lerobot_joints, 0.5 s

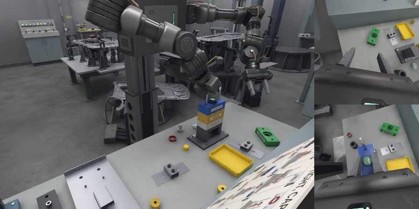R joints 98 29 -119 102 -27 11 -102, 532 -74 207, 2 62 -78, 100 -4 0, 28. L joints 88 52 -122 112 -13 -28 -80, 582 234 156, 61 -36 -71, -50 -86 0, 66. Torso joints 894. Base. Camera 953 -681 528, -71 54 -45, 61 79 -2
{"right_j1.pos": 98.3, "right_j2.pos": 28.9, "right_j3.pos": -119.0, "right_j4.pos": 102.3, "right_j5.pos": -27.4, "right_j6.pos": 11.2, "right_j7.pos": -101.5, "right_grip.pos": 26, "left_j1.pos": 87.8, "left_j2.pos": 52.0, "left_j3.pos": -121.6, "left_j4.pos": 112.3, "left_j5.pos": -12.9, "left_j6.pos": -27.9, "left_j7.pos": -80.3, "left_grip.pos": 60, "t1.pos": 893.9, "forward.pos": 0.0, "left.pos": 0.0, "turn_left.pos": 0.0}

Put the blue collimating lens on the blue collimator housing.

{"right_j1.pos": 97.6, "right_j2.pos": 28.6, "right_j3.pos": -119.2, "right_j4.pos": 101.4, "right_j5.pos": -27.2, "right_j6.pos": 11.5, "right_j7.pos": -101.9, "right_grip.pos": 39, "left_j1.pos": 87.8, "left_j2.pos": 51.9, "left_j3.pos": -121.5, "left_j4.pos": 112.2, "left_j5.pos": -12.9, "left_j6.pos": -27.8, "left_j7.pos": -80.2, "left_grip.pos": 60, "t1.pos": 893.8, "forward.pos": 0.0, "left.pos": 0.0, "turn_left.pos": 0.0}
